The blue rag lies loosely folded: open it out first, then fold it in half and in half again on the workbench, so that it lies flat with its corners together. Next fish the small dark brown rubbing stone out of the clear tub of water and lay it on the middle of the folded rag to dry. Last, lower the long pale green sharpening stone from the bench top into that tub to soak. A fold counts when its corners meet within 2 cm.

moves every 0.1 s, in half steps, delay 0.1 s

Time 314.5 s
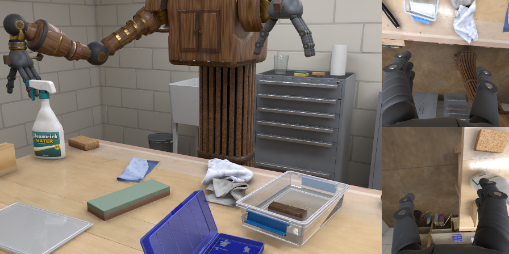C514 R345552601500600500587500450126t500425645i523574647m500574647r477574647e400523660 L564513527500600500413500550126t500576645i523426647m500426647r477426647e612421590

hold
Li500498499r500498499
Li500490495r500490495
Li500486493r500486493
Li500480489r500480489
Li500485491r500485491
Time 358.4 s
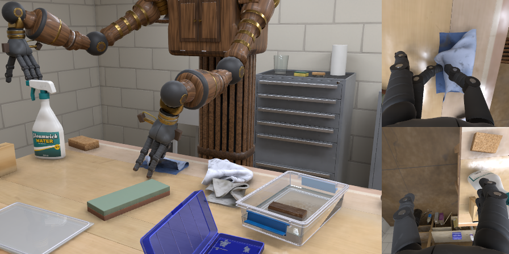C514 R345542601500600500587500450126t500425645i523574647m500574647r477574647e400513660 L474597538475593527547487587000t500506645i523417644m500490646r477422645e534534595

hold
hold
L500500500
hold
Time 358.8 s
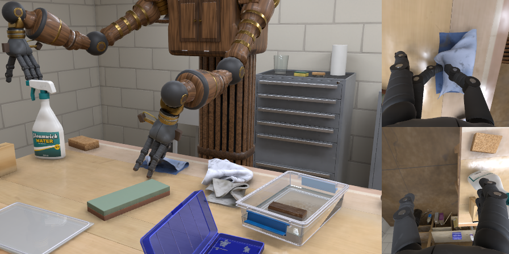C514 R345542601500600500587500450126t500425645i523574647m500574647r477574647e400513660 L474597539475593526547488587000t500506645i523417644m500490646r477422645e534535596

hold
hold
hold
L503480510491500505500
L503462518484500509500
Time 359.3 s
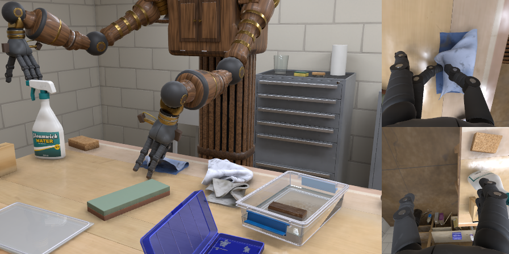C514 R345542601500600500587500450126t500425645i523574647m500574647r477574647e400513660 L474597539475593525547489587000t500506645i523417644m500490646r477422645e535537598

L497456526480500510500
L490458530480500510500
L483466530484500509500
L480474526488500508500
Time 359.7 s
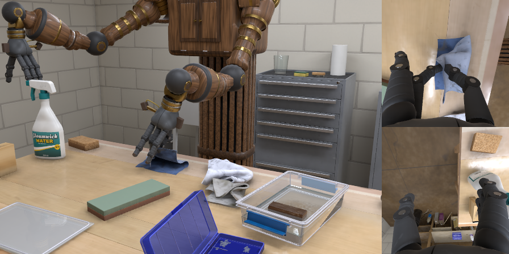C514 R345542601500600500587500450126t500425645i523574647m500574647r477574647e400513660 L472588544467594511547506588000t500506645i523417644m500490646r477422645e536544611

L485486515
L497496503
hold
hold
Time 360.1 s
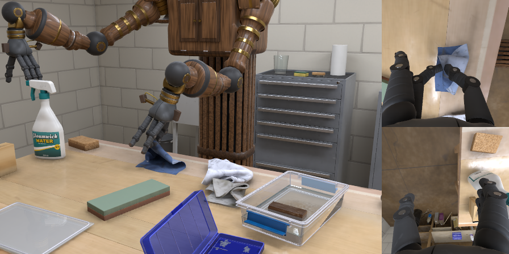C514 R345542601500600500587500450126t500425645i523574647m500574647r477574647e400513660 L470585546465593507547511588000t500506645i523417644m500490646r477422645e535545614

hold
hold
hold
hold
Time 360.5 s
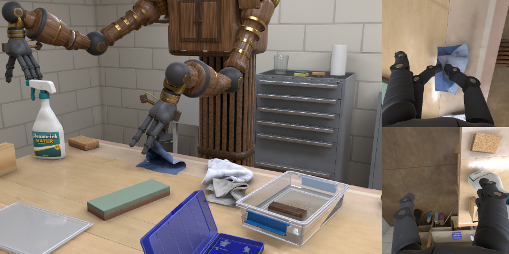C514 R345542601500600500587500450126t500425645i523574647m500574647r477574647e400513660 L470586546465593508547510588000t500506645i523417644m500490646r477422645e535545614

hold
hold
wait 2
L487500506504512507500
L475500507508522512500
